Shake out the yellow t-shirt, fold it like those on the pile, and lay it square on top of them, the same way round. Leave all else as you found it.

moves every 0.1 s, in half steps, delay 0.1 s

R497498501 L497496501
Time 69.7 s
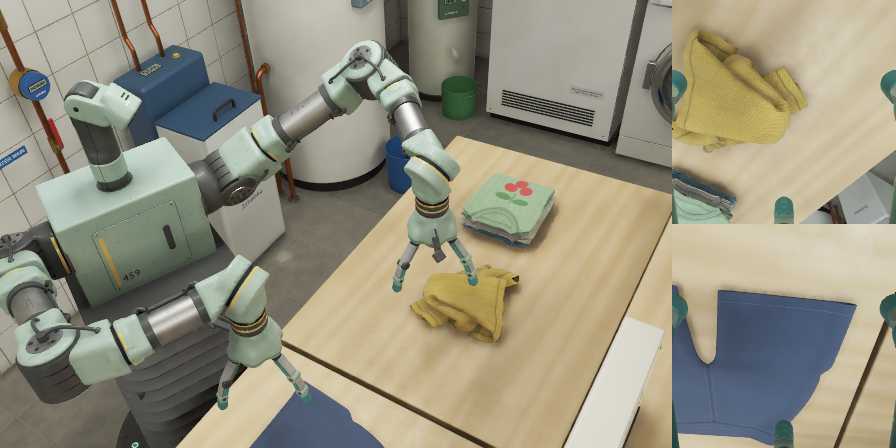C541 R441742423500600500585500552142t500418647i571541647m429541647e376689397 L520736478500600500415500448142t500582647i571459647m429459647e495662543

B499503502
B498510507
B496519515
B493528523
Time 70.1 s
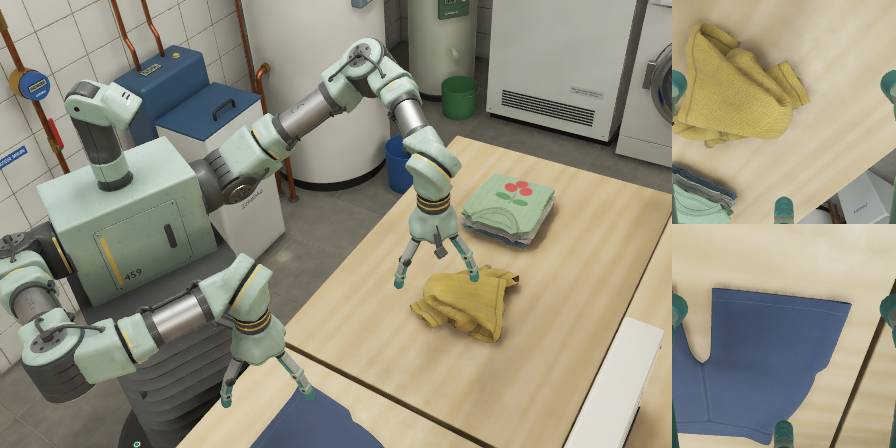C541 R444742425500600500585500553142t500418647i571541647m429541647e378689399 L521735482500600501416500447142t500582647i571459647m429459647e496662546

B490537529
R501496507 B488545535
B486551540
B485556544
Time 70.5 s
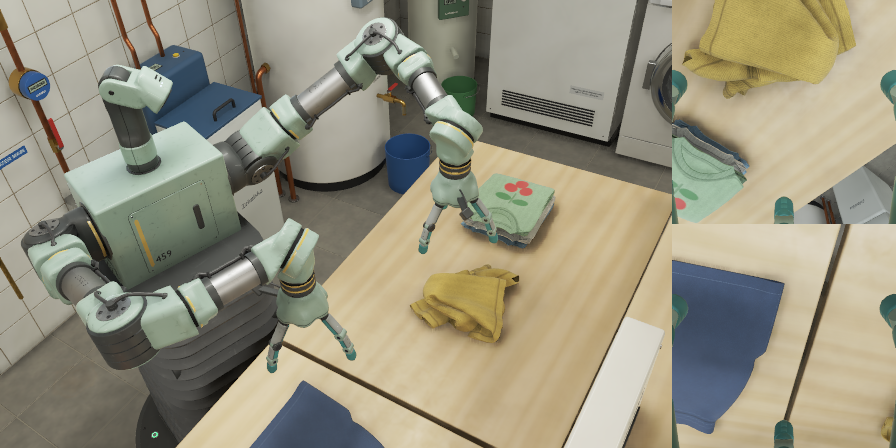C541 R466742450500600500578500562142t500418647i571541647m429541647e405689416 L537735514500600500422500438142t500582647i571459647m429459647e505662576

B484559546
B483560547
B483560547
B484558546
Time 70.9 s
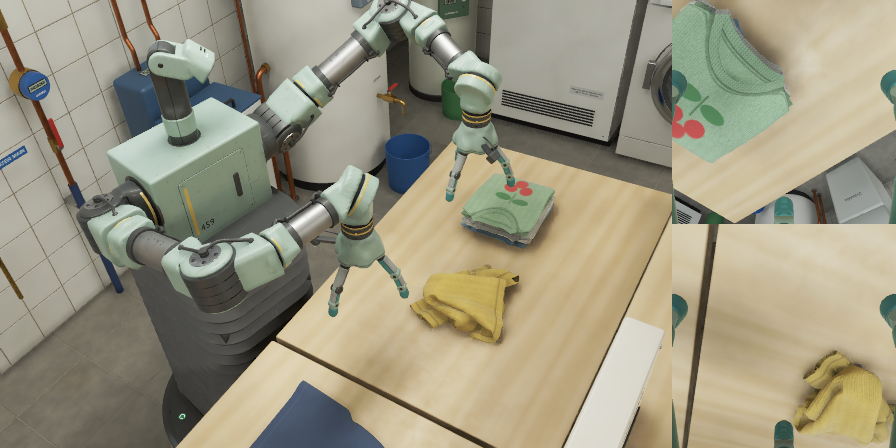C541 R488742480500600500570500571142t500418647i571541647m429541647e427689435 L551736552499600500430499429142t500582647i571459647m429459647e511662605

B485555544
B486550540
B488544534
B491536528
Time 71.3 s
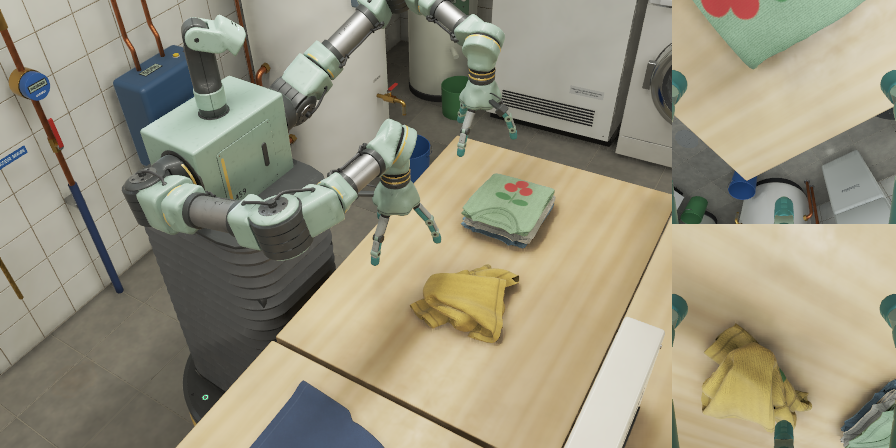C541 R507742513500600500561500580142t500418647i571541647m429541647e452689462 L560736593499600500440499420142t500582647i571459647m429459647e514661641

B493527522
B496518515
B498509507
hold
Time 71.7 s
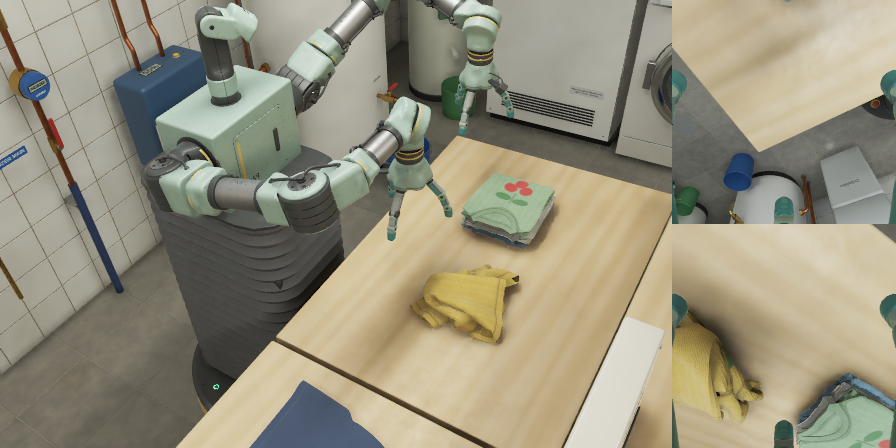C541 R514742529500600500556500583142t500418647i571541647m429541647e464689477 L562736612499600500444499417142t500582647i571459647m429459647e513661660

hold
hold
hold
hold
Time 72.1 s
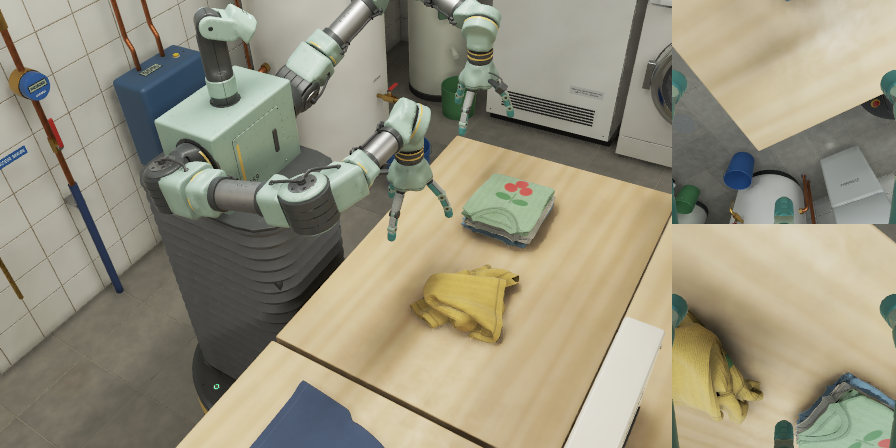C541 R513742528500600500556500583142t500418647i571541647m429541647e465689478 L562735611500600500444500417142t500582647i571459647m429459647e513661660

hold
hold
hold
R503494482t500507500i494497500m506497500
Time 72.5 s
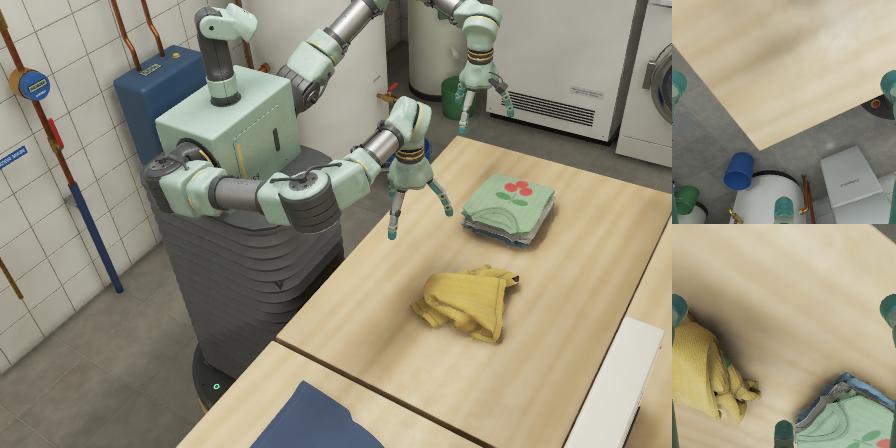C541 R514742529500600500556500583142t500418647i571541647m429541647e465689478 L562735611499600500444500417142t500582647i571459647m429459647e513662661

R512492466499500497500t500512500i490494500m510494500
R517490447498500495500t500511500i490494500m510494500 L497498501
R519492437498500495500t500509499i491495499m509495499
R521492427498500495500t500506500i491495500m509495500
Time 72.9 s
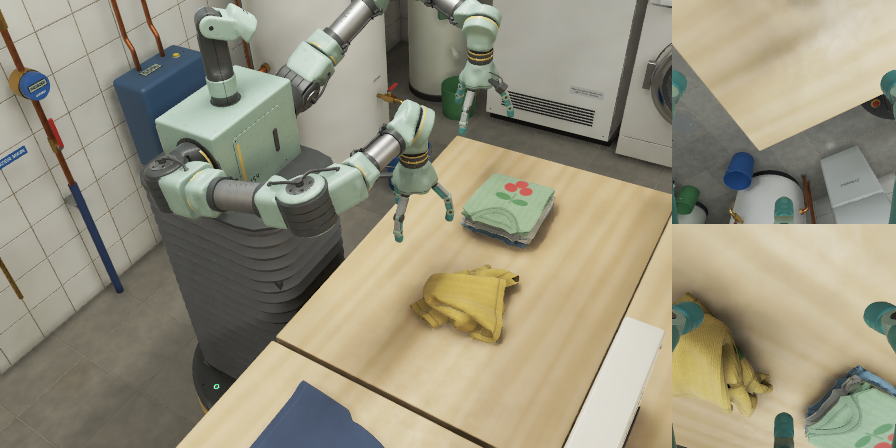C541 R516741522502600499556500583123t500430647i560535647m440535647e463689476 L562736611499600500444500417142t500582647i571459647m429459647e513661660

R524492419496502494500t500505500i490495500m510495500
R527494414497502492500t500505500i490494500m510494500
R531498409497502492500t500507500i490494500m510494500
R533498408497500492500t500508500i490494500m510494500
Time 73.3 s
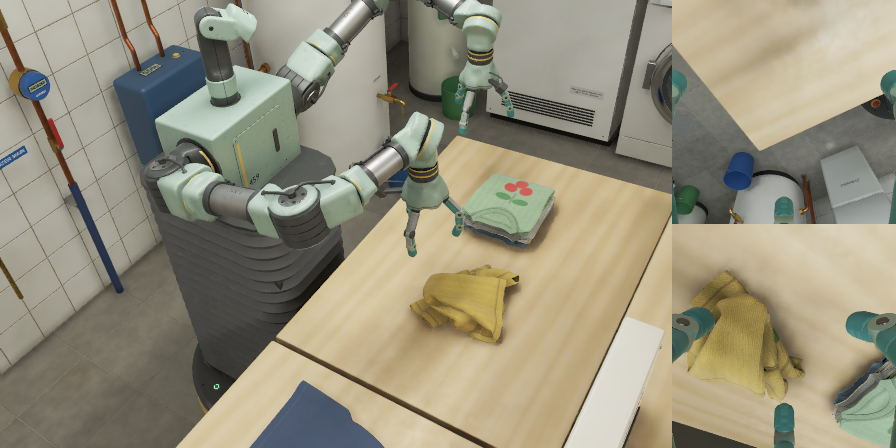C541 R521740508505600498556499583100t500438647i548528647m452528647e460691471 L562736611499600500444500417142t500582647i571459647m429459647e513662661

R537498405495500491500t500508500i490494500m510494500
R537502409497500492500t500508500i490494500m510494500
R535510413497500492500t500509500i496497500m504497500
R536518417497500492500t500509500i495497500m505497500e508542501
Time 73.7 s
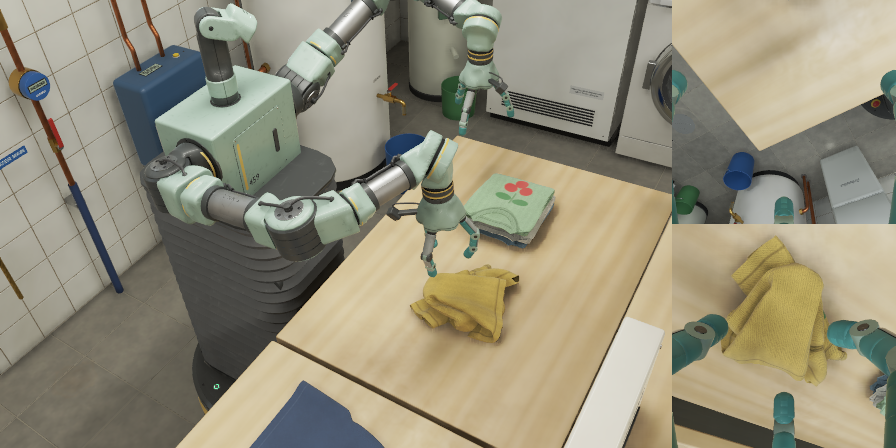C541 R529741491509599496556498583075t500448647i537521647m463521647e458694467 L562736611499600500444500417142t500582647i571459647m429459647e513662661

R532528420t500511500
R528538425498500495500t500502500i495497499m505497499
R524546430496500494500t500511498i484491496m516491496
R521550437t500502500i499500500m501499500
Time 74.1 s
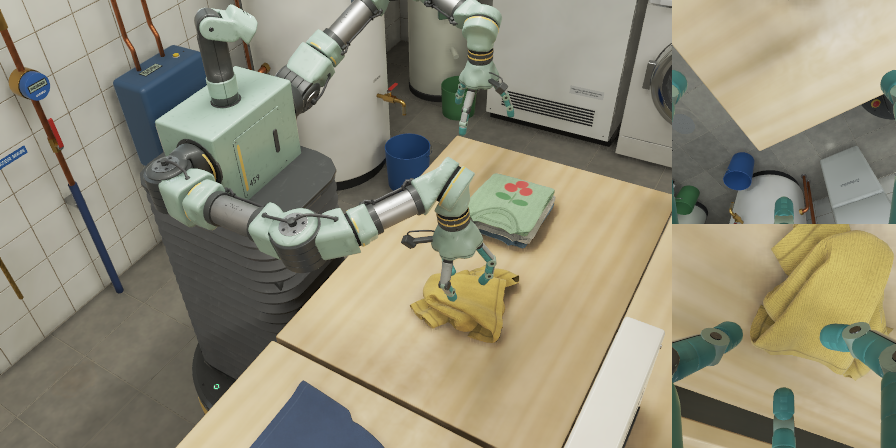C541 R535747477512599495556497583062t500457647i532518646m468518646e459701467 L562736611499600500444500417142t500582647i571459647m429459647e513662661

R518550445498500495500t500510498i492496498m508496498
R516544455498500495500t500500501i507504502m493504502
R513538462
R507522477t500497501m493504501
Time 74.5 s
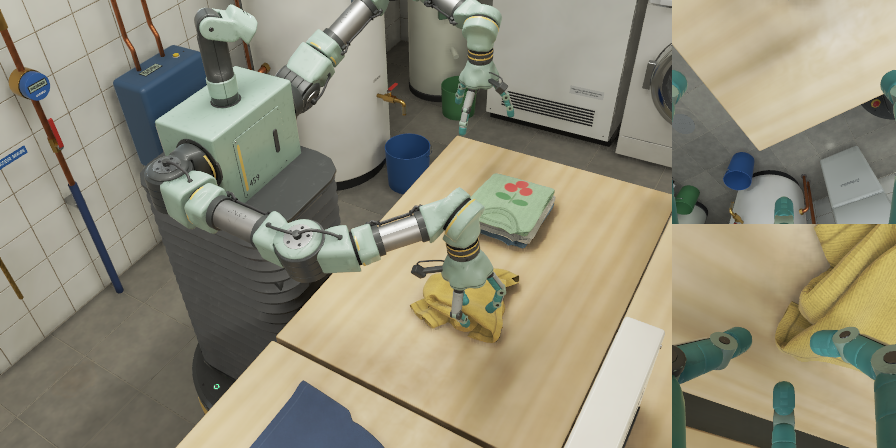C541 R539756467515599493556497583051t500464646i528516646m472516646e460708468 L562736611499600500444500417142t500582647i571459647m429459647e513662661

Ri503502500
hold
hold
hold
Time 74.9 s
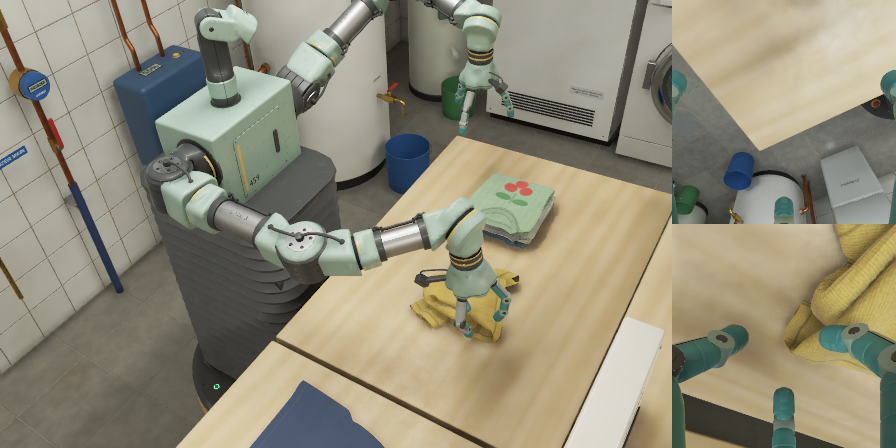C541 R540758465516599493556497583059t500462647i533519647m467519646e461710468 L562736611499600500444500417142t500582647i571459647m429459647e513662661

hold
hold
R496494500
R493494501
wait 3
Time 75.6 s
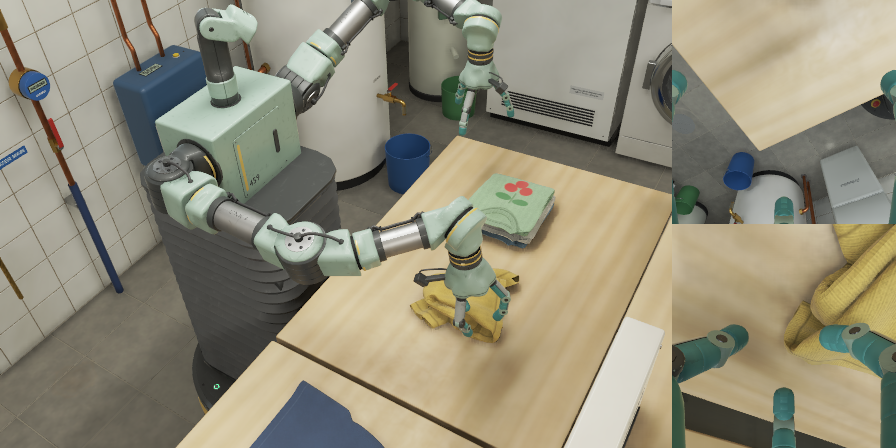C541 R540758465516599493556497583060t500462647i533519647m467519646e460710468 L562736611499600500444500417142t500582647i571459647m429459647e513662661

L500476489498494499500t500497500i498501500m502501500
L503454477499488497500t500489500i490506500m510506500
L505430461497482497500t500488500i490506500m510506500
L506418453498478495500t500490500i491506500m509505500
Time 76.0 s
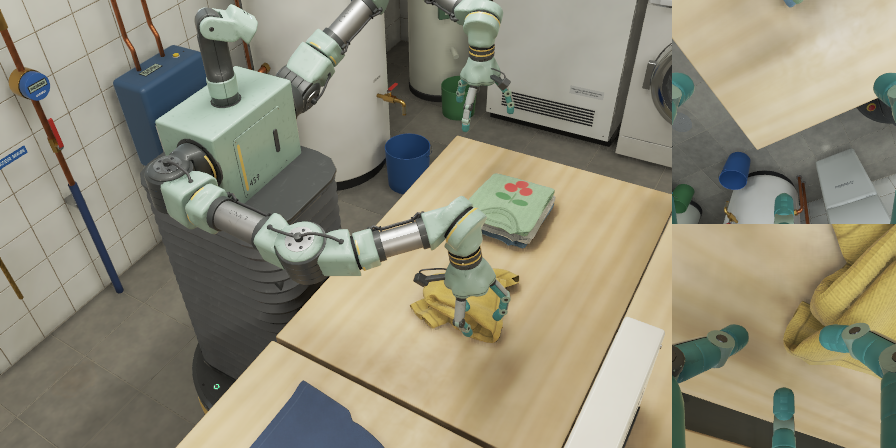C541 R540758465516599493556497583060t500462647i533519647m467519646e460710468 L563731609500600499448499415133t500574647i564463647m436463647e513660659

L506410448497476497500t500493500i491505500m509505500
L505408450497476497500t500495500i490505500m510506500
L504418454497480497500t500495500i490505500m509505500
L502434462497482497500t500494500i491506500m509505500
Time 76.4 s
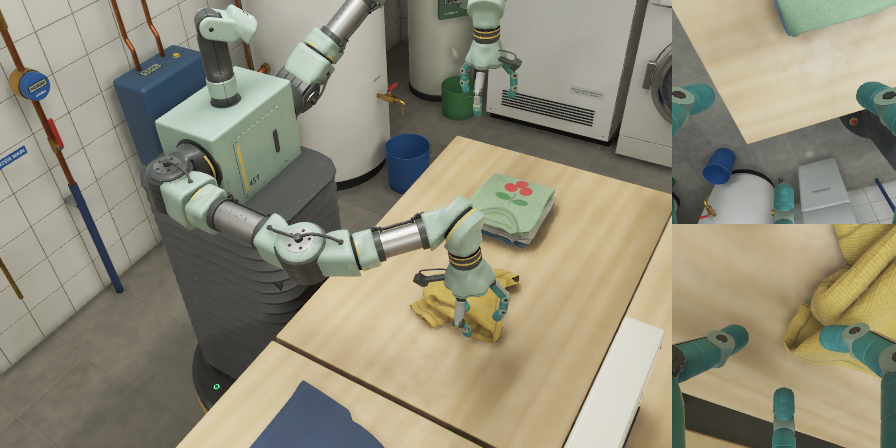C541 R540758465516599493556497583060t500462647i533519647m467519646e460710468 L565714599503600497462499407106t500564647i551470647m448470647e511650649

L502458475t500493500i490506500m510506500
Lt500492500i490506500m510506500
Lt500492500i490506500m510506500
Lt500492500i490506500m510506500
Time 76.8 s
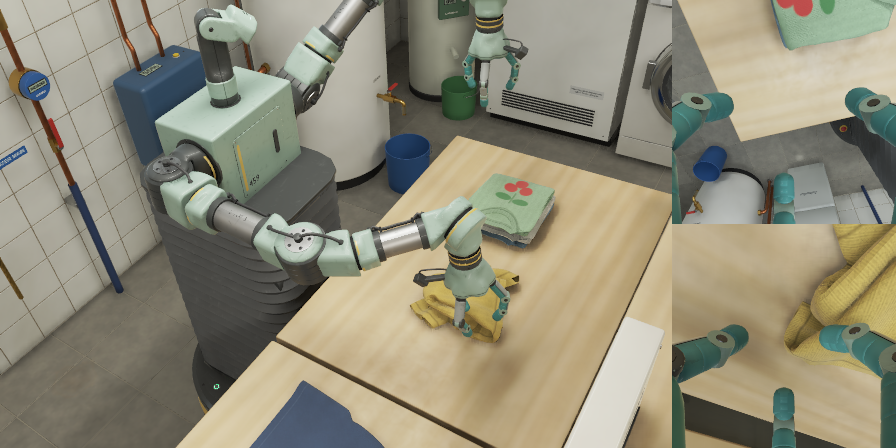C541 R540758465516599493556497583060t500462647i533519647m467519646e460710468 L565709596504600497467498406085t500556647i541476647m458476647e510648646

Lt500492500i489506500m510506500
Lt500491500i495503500m506503500
Lt500489500i495503500m505503500
L494494500t500488500m504502500
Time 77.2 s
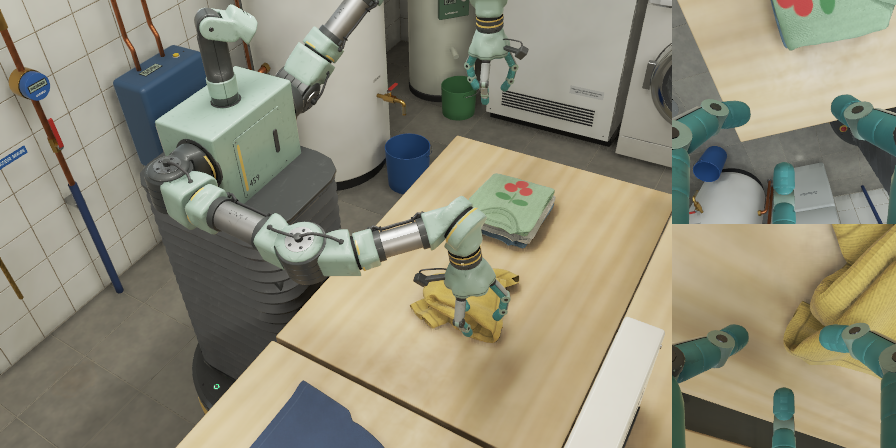C541 R540758465516599493556497583060t500462647i533519647m467519646e460710468 L565709596504600497467498406061t500543647i531482647m469482647e510648646

Lt500498499i496502499m504502499
L493494501t500491498i487507496m513508496
Lt500498500i499501500m501501500
Lt500491499i493504498m507504498
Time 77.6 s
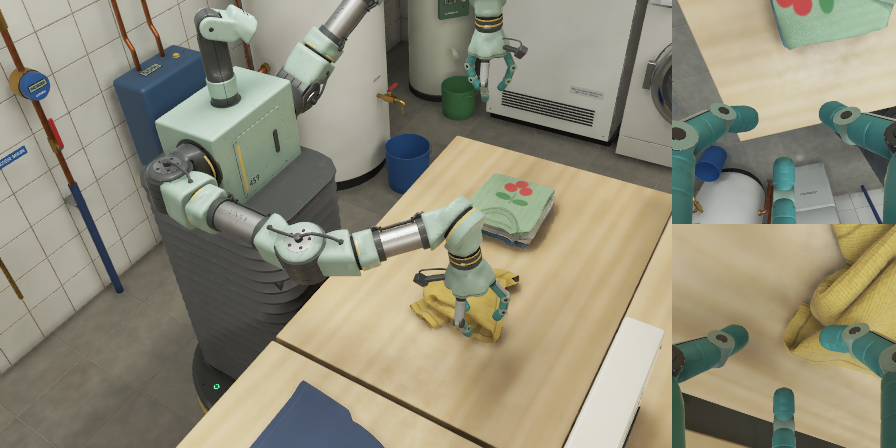C541 R540758465516599493556497583060t500462647i533519647m467519646e460710468 L565709596504600497467498406044t500535646i523486645m477487645e510648646

Lt500499501i506497502m494496502
Li505497501m495497501
hold
L497496501
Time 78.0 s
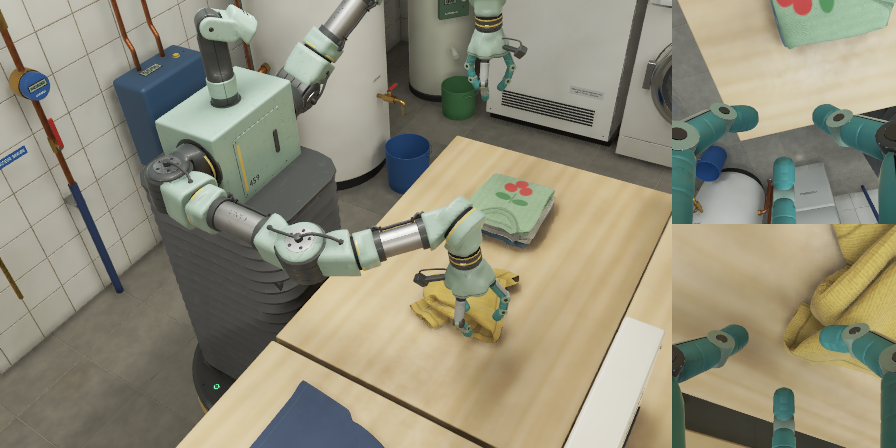C541 R540758465516599493556497583060t500462647i533519647m467519646e460710468 L565709596504600497467498406048t500533647i527485646m473484646e510648646

L498492506499498497500
L499488513497494497500
L501482520495492496500
L502478527493492495500
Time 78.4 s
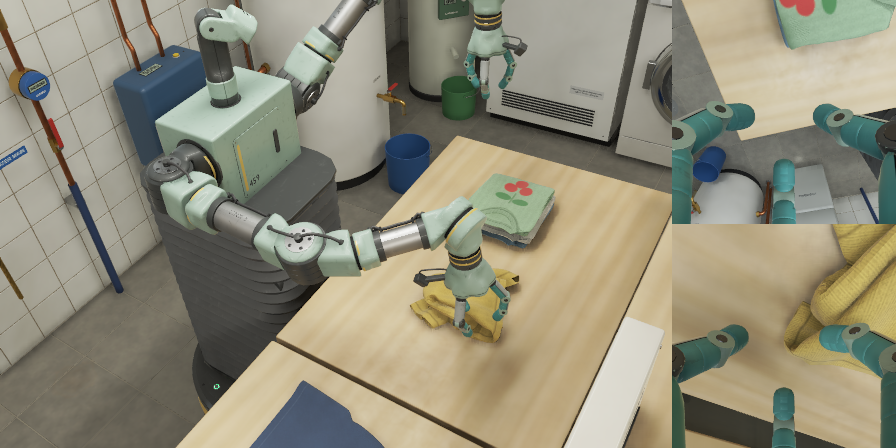C541 R540758465516599493556497583060t500462647i533519647m467519646e460710468 L565708597505600496469498405050t500533647i529484647m472484647e509648647

L504476532491490494500
L505472536490488494500
L504470543488486493500
L502468548488484493500
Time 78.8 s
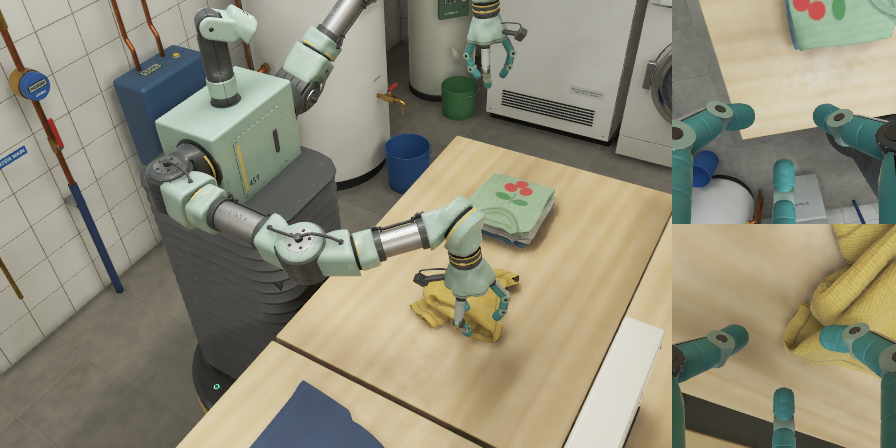C541 R540758465516599493556497583060t500462647i533519647m467519646e460710468 L567703604510599490476492403050t500533647i529484647m472484647e506649655

L502468555486482492500
L502470559484480491500
L501470561481480492500
L500474563479480494500
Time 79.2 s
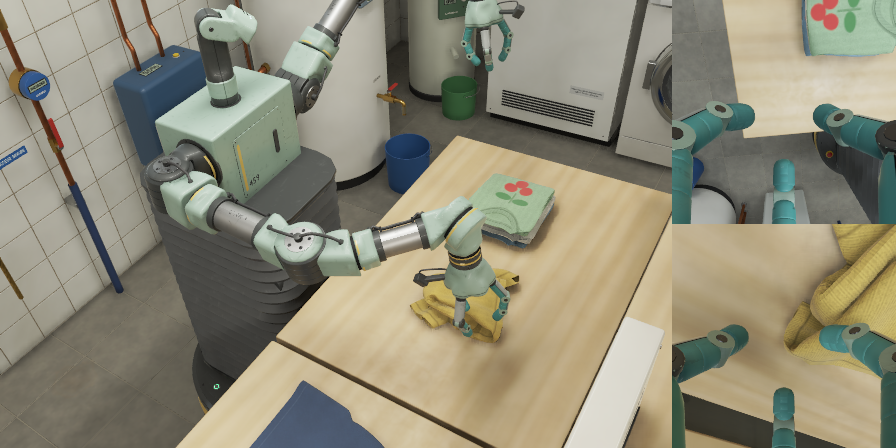C541 R540758465516599493556497583060t500462647i533519647m467519646e460710468 L568699613515597482485485402050t500533647i529484647m472484647e502651662

L500476563477480493500
L498480562475478492500e474536559
L498482562474478494500
L498488558472480495500
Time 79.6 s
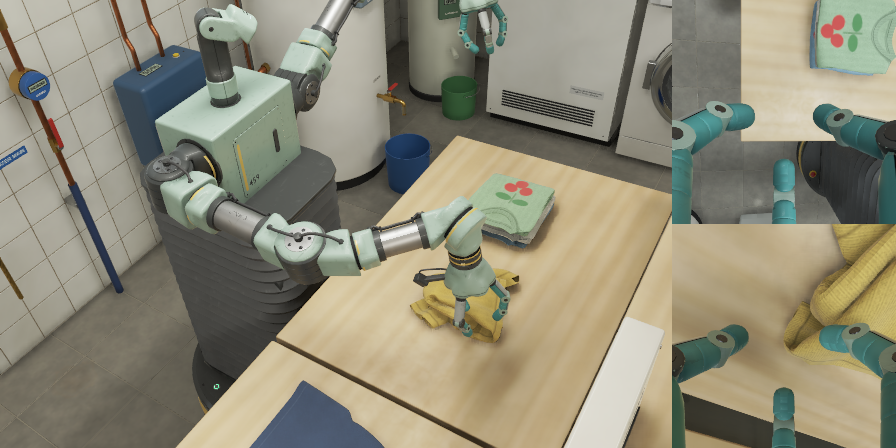C541 R540758465516599493556497583060t500462647i533519647m467519646e460710468 L569695624523593470497470405050t500533647i529484647m472484647e496658674

L500494554469482496500
L500498548469484496500
L501500539468484498500
L501504529468486498500
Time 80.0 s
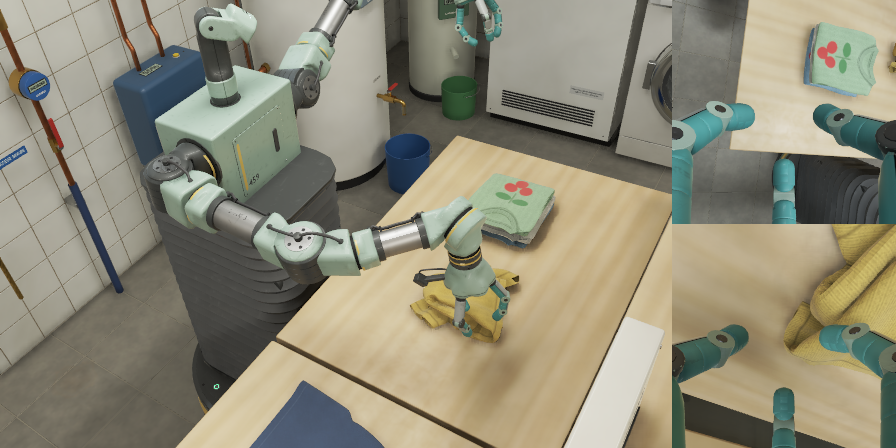C541 R540758465516599493556497583060t500462647i533519647m467519646e460710468 L569694633529585456506452412050t500533647i529484647m472484647e492668685

L504506517466488499500
L507506505466492499500
L510506496466494499500e523580514
L511504483468498500500e531580504
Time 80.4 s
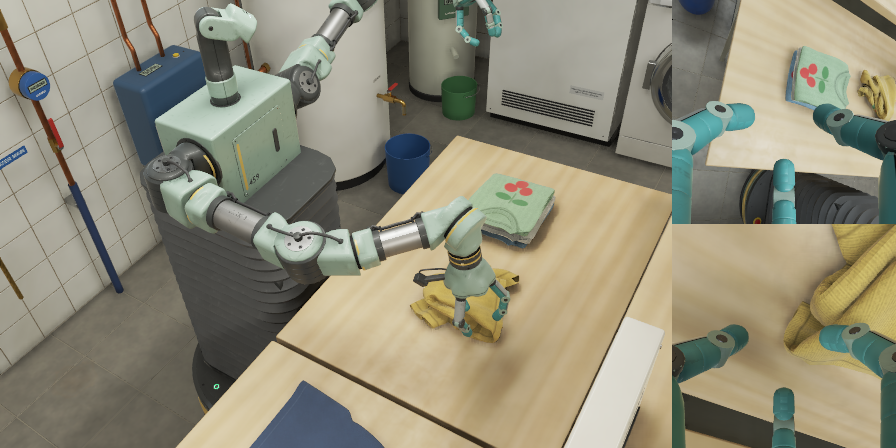C541 R540758465516599493556497583060t500462647i533519647m467519646e460710468 L571695636533572439512433427050t500533647i529484647m472484647e493686692

L512498470468500500500e539578494
L513492458470502499500e545570486
L513484447470504499500e550562479
L511474435471508497500
